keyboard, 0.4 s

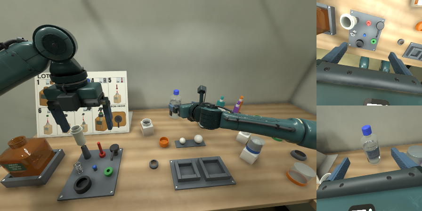R 115 294 512, -25 31 92, 97 1 26, 110. L -198 225 274, 0 100 0, 100 0 9, 110. Base. Head -5 30. Camera 464, 0 50 87, 100 0 0

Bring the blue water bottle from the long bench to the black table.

R> d7 f9 s2 k2 e2 l1
